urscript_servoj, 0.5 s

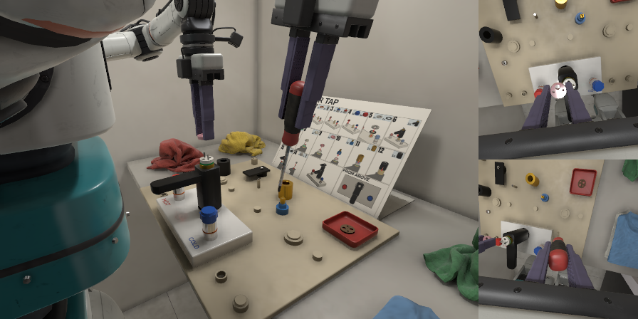R joints 115 42 -91 109 -63 88 -111, 395 -112 302, 0 21 -98, 0 -98 -21, 29. L joints 97 38 -79 123 103 -100 86, 343 123 231, 1 0 -100, 0 -100 0, 30. Torso joints 355. Base. Camera 117 -397 382, 49 79 -36, 85 -53 -2
servoj([2.0015, 0.7356, -1.5814, 1.9039, -1.0949, 1.5277, -1.9414]) # right
rq_move(198) # right
servoj([1.6975, 0.6622, -1.3851, 2.1424, 1.7937, -1.7371, 1.5026]) # left
rq_move(195) # left
set_torso([0.355])
set_base([0.000, 0.000, 0.0000])

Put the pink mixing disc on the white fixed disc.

servoj([2.0034, 0.7362, -1.5799, 1.9030, -1.0930, 1.5297, -1.9420]) # right
rq_move(254) # right
servoj([1.6646, 0.5976, -1.4174, 2.1644, 1.7479, -1.6943, 1.5780]) # left
rq_move(209) # left
set_base([0.000, 0.000, 0.0002])
